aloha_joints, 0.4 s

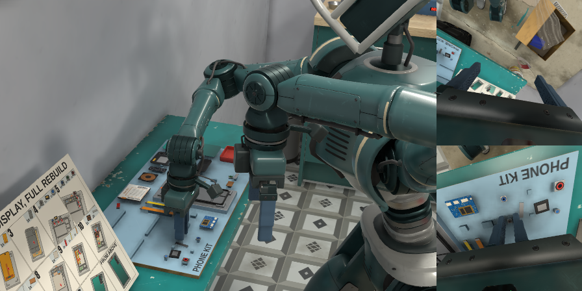R joints 75 33 -97 103 -106 79 -87, 417 -107 809, 0 0 -100, 35 94 0, 17. L joints -6 123 27 128 -53 84 -134, 307 282 1098, 0 0 -100, 0 100 0, 110. Torso joints 380. Base. Camera 456 1147 1625, -8 -90 -43, -100 7 4
[-0.102, 2.142, 0.464, 2.238, -0.926, 1.460, -2.345, 1.00, 1.307, 0.576, -1.689, 1.803, -1.853, 1.370, -1.520, 0.15, 0.380, 0.000, 0.000, 0.000]

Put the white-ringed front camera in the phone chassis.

[-0.102, 2.142, 0.464, 2.238, -0.926, 1.460, -2.345, 1.00, 1.307, 0.576, -1.689, 1.803, -1.853, 1.371, -1.519, 0.07, 0.380, 0.000, 0.000, 0.000]
